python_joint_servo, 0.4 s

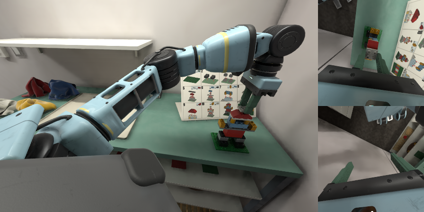R joints 33 119 48 123 -36 108 -125, 270 -310 326, 0 0 -100, 0 100 0, 110. L joints 137 29 -88 65 98 -105 0, 622 237 189, -1 1 -100, 60 80 0, 31. Torso joints 345. Base. Head 60 33. Camera 179 78 426, 41 73 -55, 87 -49 0
right.servo_j([0.570, 2.077, 0.846, 2.140, -0.633, 1.879, -2.189])
right.gripper.move(0.110)
left.servo_j([2.387, 0.515, -1.541, 1.137, 1.717, -1.825, -0.004])
left.gripper.move(0.031)
torso.move(0.345)
base.move(0.000, 0.000, 0.000)
head.move(1.055, 0.578)

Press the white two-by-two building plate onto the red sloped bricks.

left.servo_j([2.379, 0.518, -1.541, 1.146, 1.713, -1.818, 0.000])
left.gripper.move(0.021)
